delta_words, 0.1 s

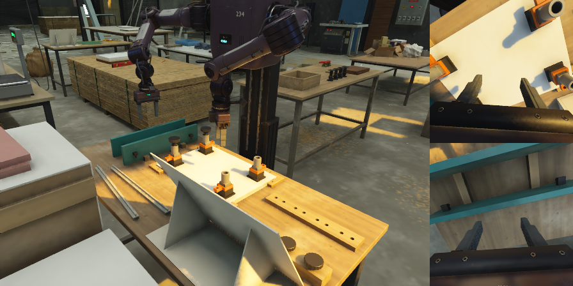R -309 475 1343, 0 100 0, -83 0 -56, 68. L 27 471 1064, 0 100 0, 19 0 -98, 68. Base. Camera 625, 0 42 91, 100 -1 0

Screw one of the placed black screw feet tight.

R right 0 L right 20 down 6 near 51 ccw 4 B500500500
